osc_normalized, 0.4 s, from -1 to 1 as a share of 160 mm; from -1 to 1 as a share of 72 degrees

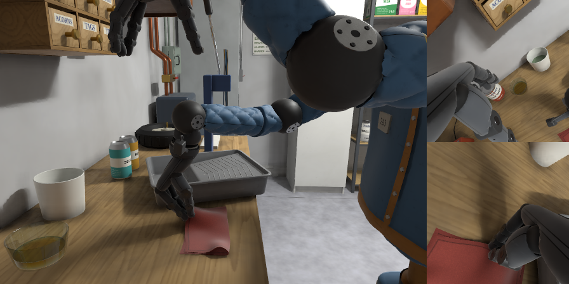R 572 11 38, -43 6 -90, 87 -22 -43, 0, tips 16 37 124, 24 50 125, 6 53 127, -13 55 124. L 582 139 394, 0 0 -100, -100 0 0, 96, tips 17 13 122, 29 -106 123, 6 -107 125, -18 -107 121. Camera 460 645 365, 7 -97 -24, -100 -7 -1

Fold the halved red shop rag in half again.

[0.057, -0.001, 0.128, -0.019, -0.077, -0.009, -1.00, 0.004, -0.229, -0.024, 0.024, 0.217, -0.025, 0.000, 0.202, -0.024, -0.020, 0.211, -0.028, 0.000, 0.000, 0.000, 0.000, 0.000, 0.000, -1.00, 0.000, 0.000, 0.000, 0.000, 0.000, 0.000, 0.000, 0.000, 0.000, 0.000, 0.000, 0.000]
